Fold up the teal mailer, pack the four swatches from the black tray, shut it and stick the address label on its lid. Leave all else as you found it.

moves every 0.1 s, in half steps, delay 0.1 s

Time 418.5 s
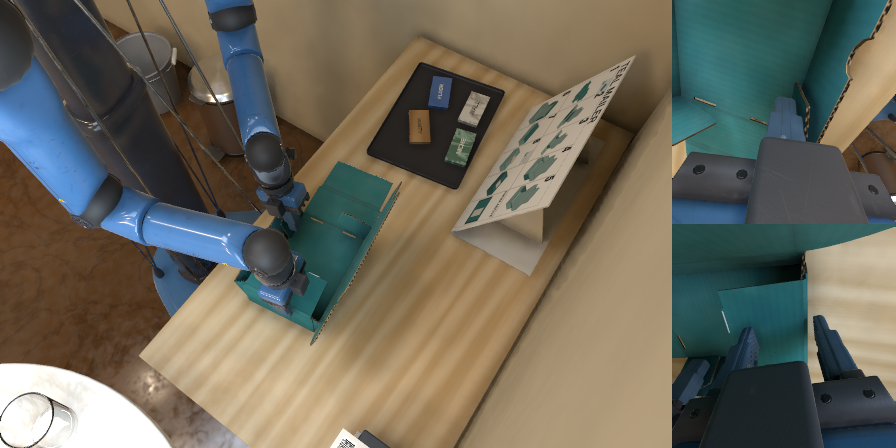C561 R471754351506600506463508407060e391696374 L469768397516597483410521537000e441695483

hold
L508490500502504500500
L516478499502508500500
L523466498504508503500
L524458501505506505500
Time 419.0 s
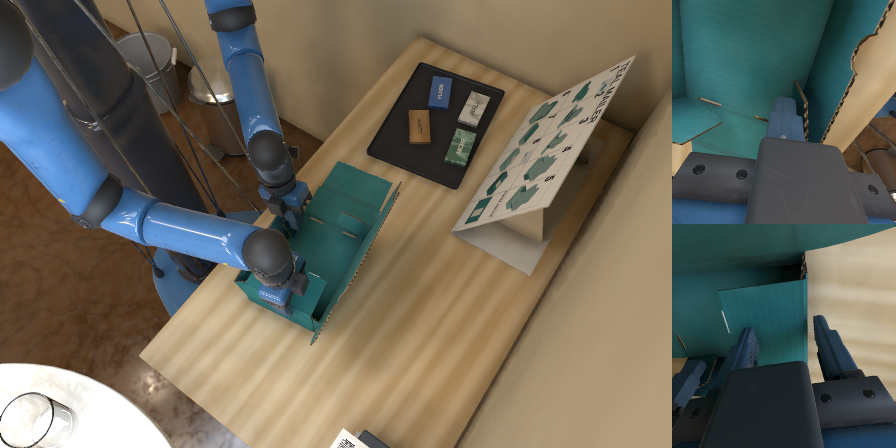C561 R471754351506600506463508407060e391696374 L471765398515598484411520541000e440695482

L524452503507504506500
L523448507511502508500
L529450508512500511500
L537456508512500511500
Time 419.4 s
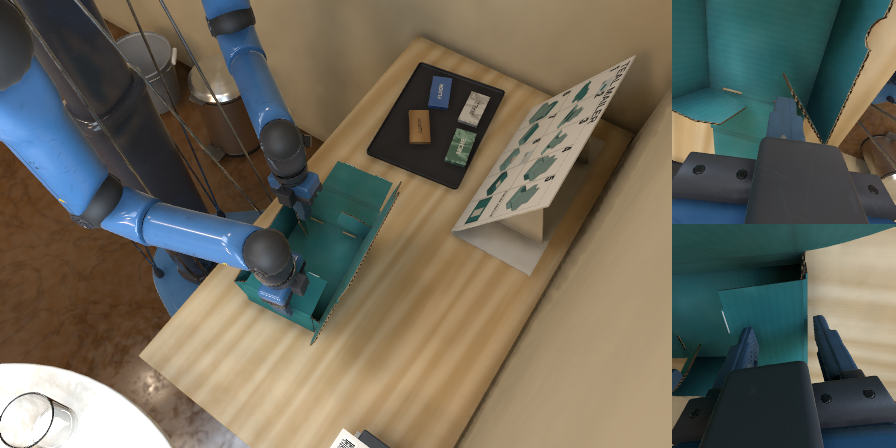C561 R471754351506600506463507407060e391696374 L478753399507599491411511544000e441696477

L539468510513500509500
L541478510513500509500
L537488510511500508500
L531494508507500506500
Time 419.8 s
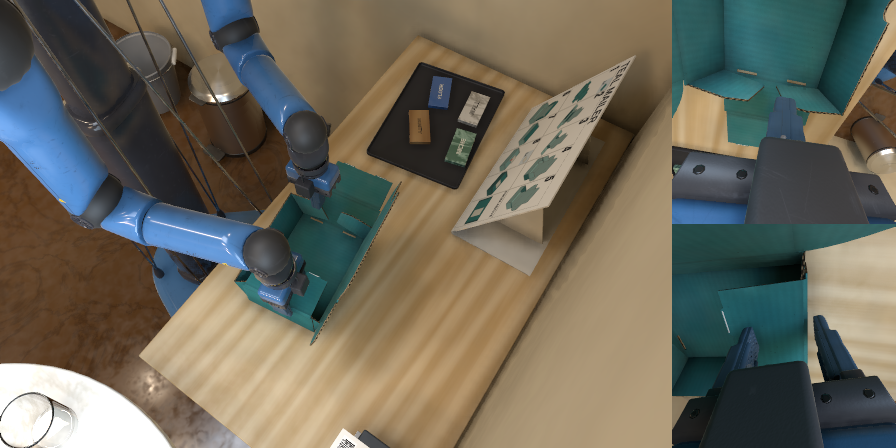C561 R471754351506600506463508407060e391696374 L485748401501600498411502545000e444696469

L518498504504500503500
hold
L500500500
hold
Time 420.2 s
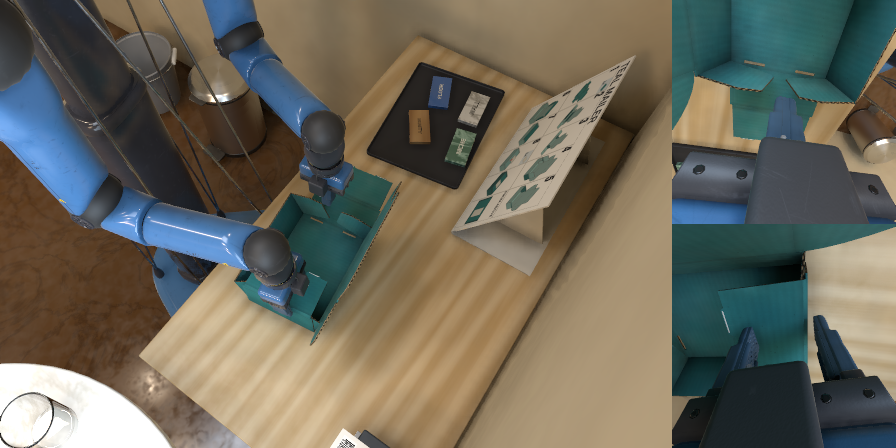C561 R471754351506600506463508407060e391696374 L488748402499600501411499545000e445696468

L500500500500500500540
L502504498500500500540
L502508498502500500540
L502510498502500500540
L502508498500500500540
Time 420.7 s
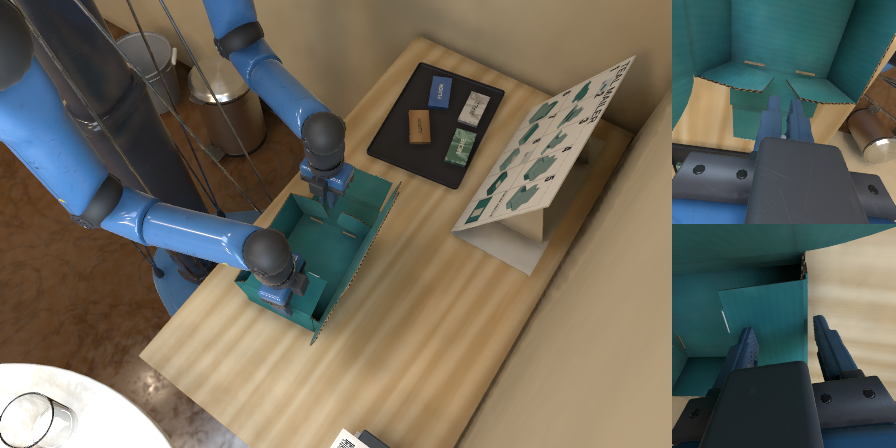C561 R471754351506600506463507407060e391696374 L489749402499600502411498545025e446696467

L502508498500500500532
L502510500
L502510500
L502508500
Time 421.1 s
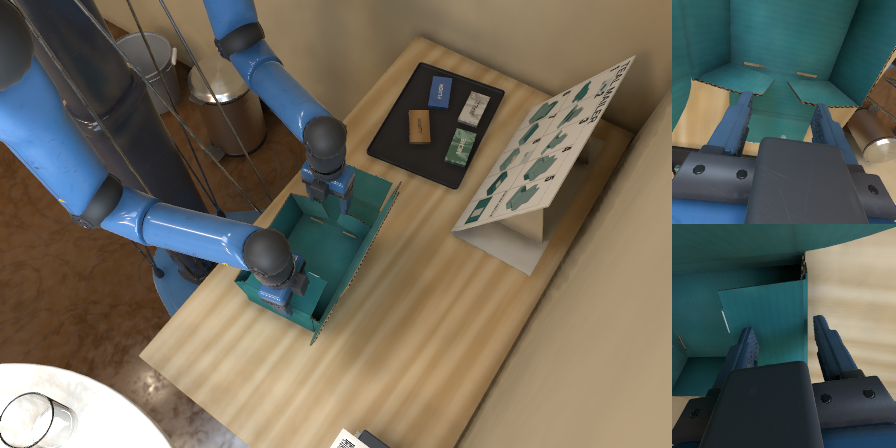C561 R471754351506600506463507407060e391696374 L489751401499600502411498545064e446696467

L500508498
L500510498
L502510500
L502508500
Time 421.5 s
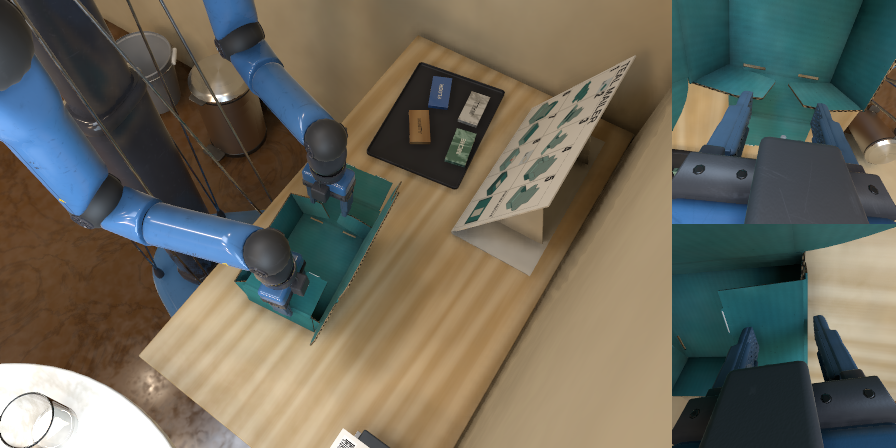C561 R471754351506600506463507407060e391696374 L489753401499600502411498545064e446696467

L500510500
L500510500
L498508500500500502500
L498508500
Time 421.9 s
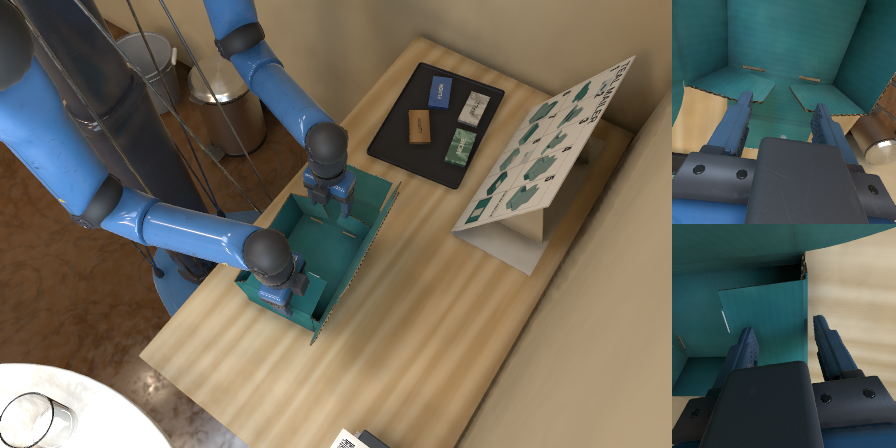C561 R471754351506600505463507407060e391696374 L489755401498600502411498545064e446696467

hold
R500500500500500500500 L500500500
hold
hold
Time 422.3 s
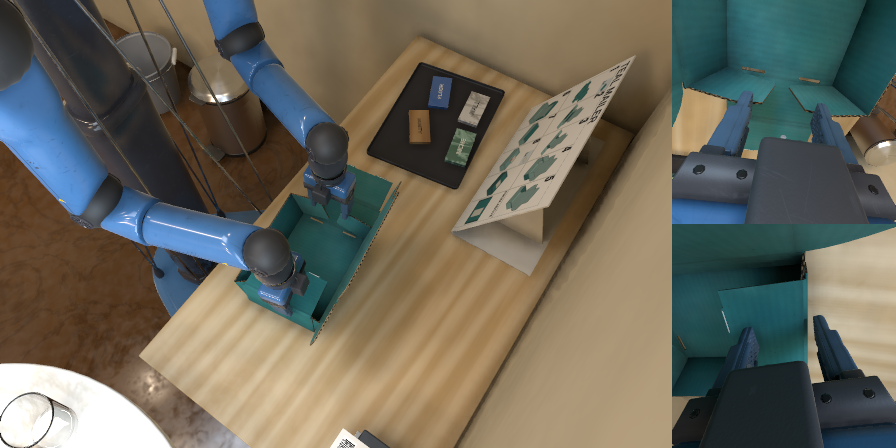C561 R471754351506600506463508407060e391696374 L489755401498600501411497545064e446696467

hold
hold
hold
L502506502
L502508502
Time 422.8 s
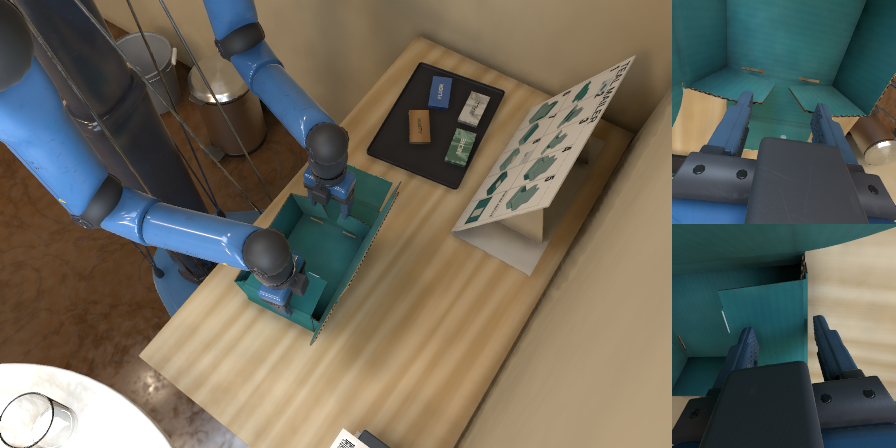C561 R471754351506600506463508407060e391696374 L489755401498600501411498545063e446696467

L500510502
hold
hold
L500510500500500500485
L500512500
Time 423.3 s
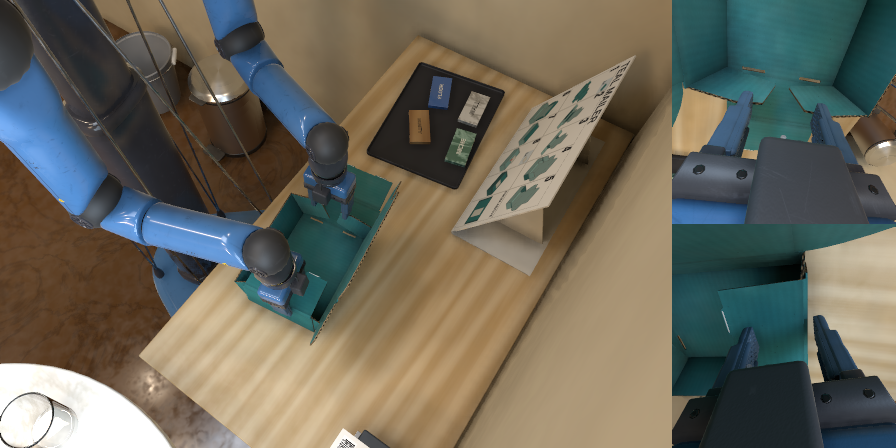C561 R471754351507600506463508407060e391696374 L489755401498600501411498545063e446696467

hold
L500514500
hold
L498508502
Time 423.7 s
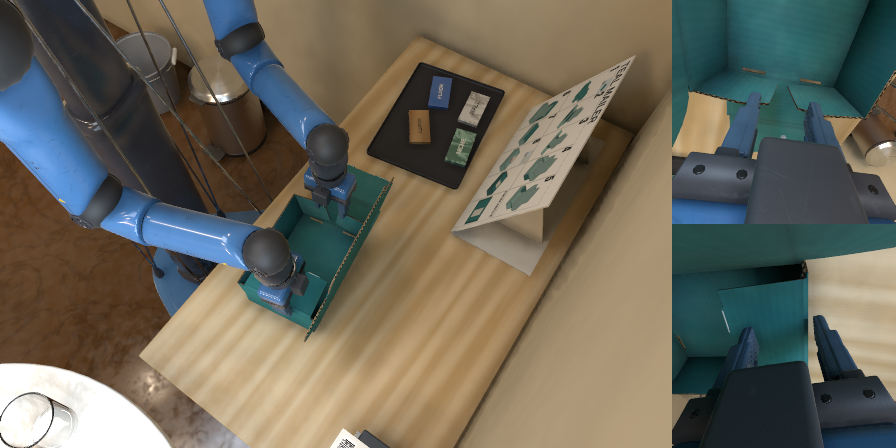C561 R470754351506600506463508407060e391696374 L489756401498600501411498545048e446696467

hold
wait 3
L500510502502500500482
L500512502
L500514502
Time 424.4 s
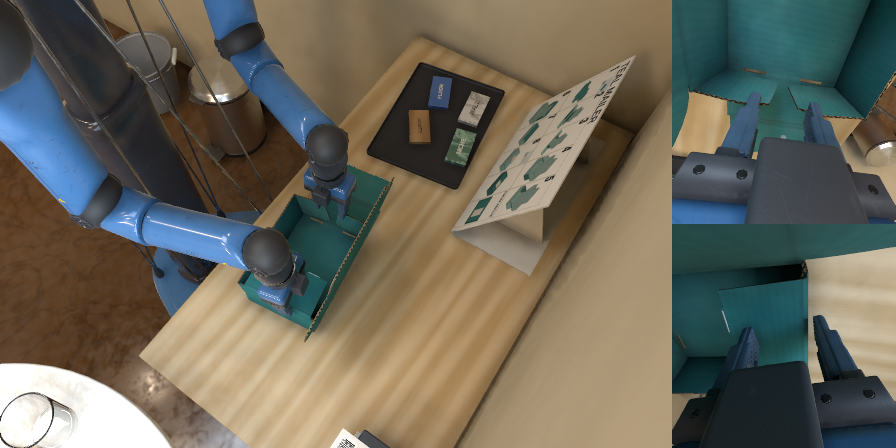C561 R470754351507600505463508407060e391696374 L490756401499600501411498545048e446696467

L500516502
hold
hold
hold
hold
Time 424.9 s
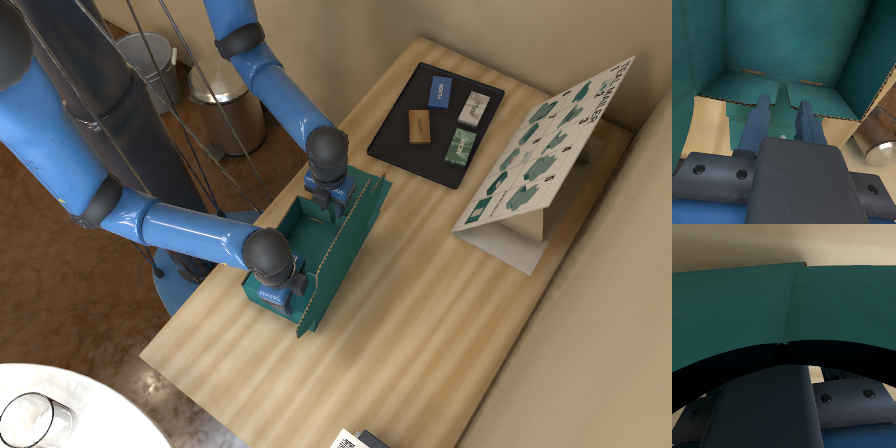C561 R470754351506600506463507407060e391696374 L490758401499600501411498545029e446696467

hold
R500502498500502500500
R498502498498504502500
R498502498498506502500
R498504498498506502500
R498506498496506501500
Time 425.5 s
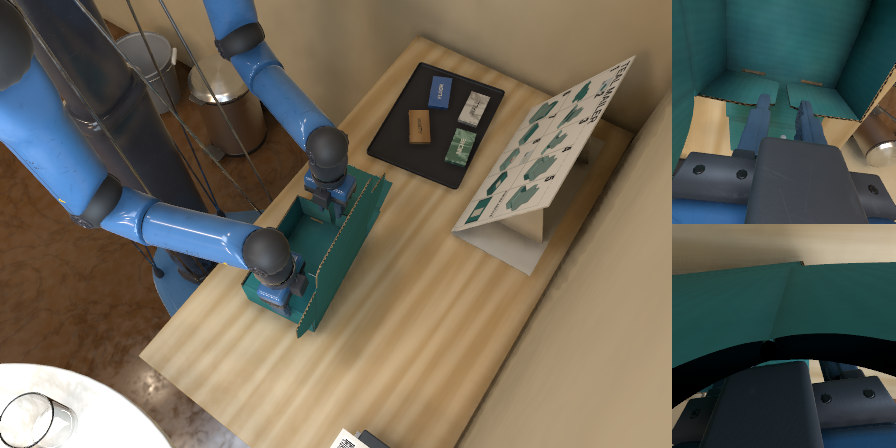C561 R470754350506600504460506409060e391696374 L490758401499600501411498545029e446696467

R498508498496506501500
R498508498496506501500
R500510498498506502500
R500512498498504502500
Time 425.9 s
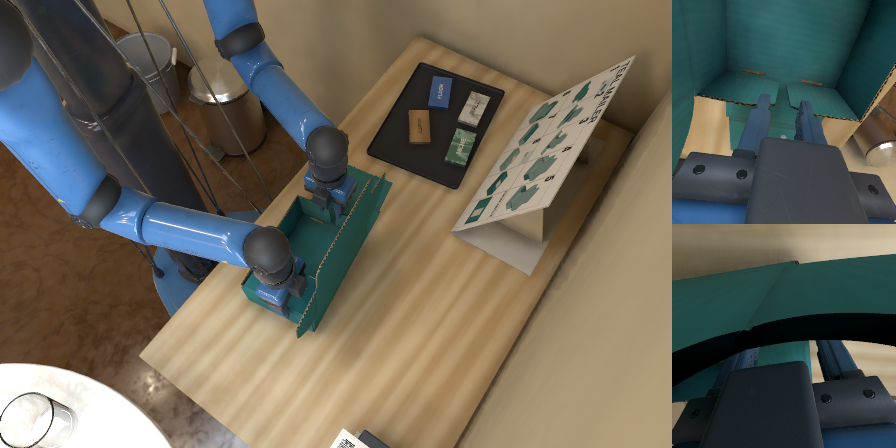C561 R470755350505600501456503410060e391696374 L490758401499600501411498545030e446696467

R500512498498500502500
R500514500498500502500
R500514500498500502500
R500512500498500502500
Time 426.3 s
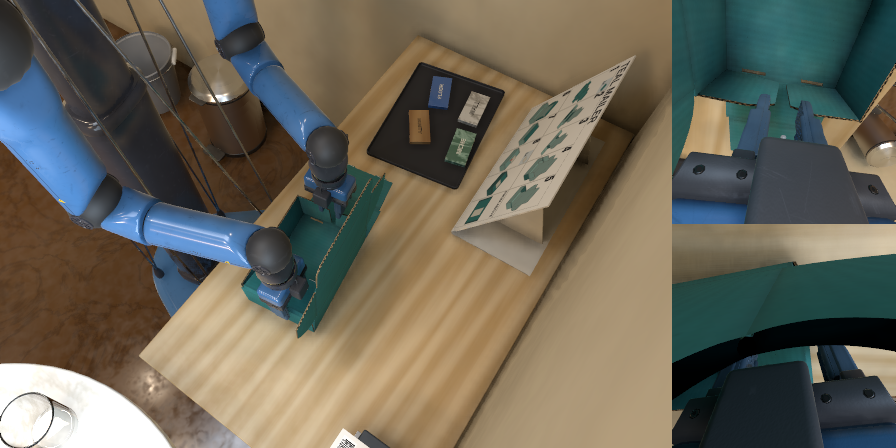C561 R470758350504600500455502411060e391696374 L490758401499600501411498545030e446696467

R500512498498500502500
R498514498
R498512498500500502500
R498512500
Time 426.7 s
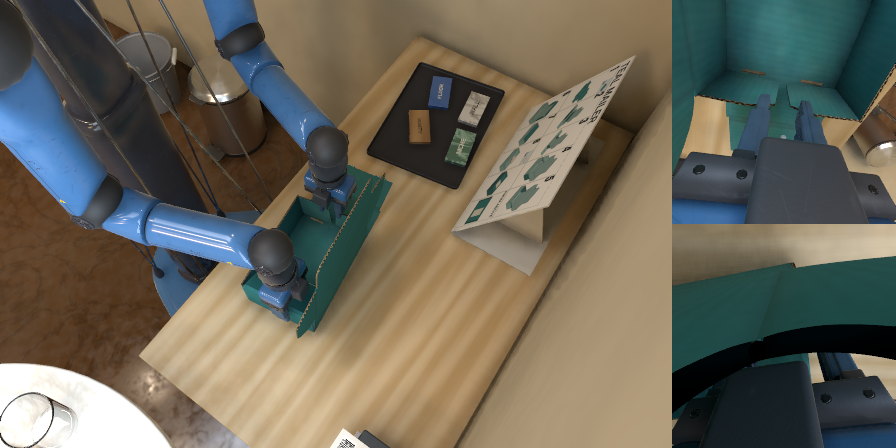C561 R469761349503600499455500411060e392696373 L490758401499600501411498545029e446696467

R498512500
R498512498500500502500
R498512498
R498512498
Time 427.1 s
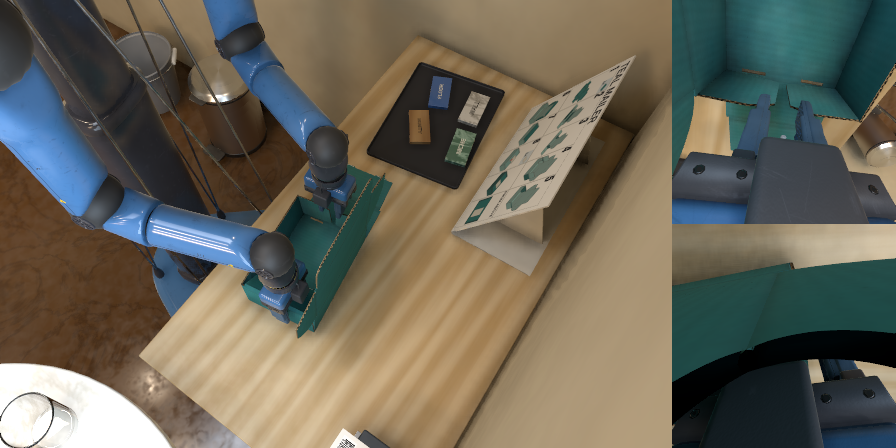C561 R469763349502600499455500411060e392696373 L490758401499600501411498545029e446696467

R498510498
hold
hold
R499504496500500502495
